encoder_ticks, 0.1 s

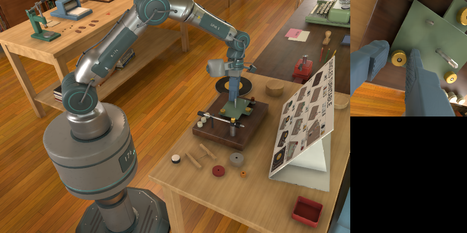R joints -32 45 83 -12 60 -135, 567 278 71, -3 -23 -97, -11 -97 23, 28. Torso joints 133. Base. Camera 663 -804 876, -25 73 -63, 97 24 -10
1689,2562,2993,1912,2736,508,28,133,0,0,2048

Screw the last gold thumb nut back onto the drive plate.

1676,2533,3053,1852,2643,237,32,133,0,0,2048
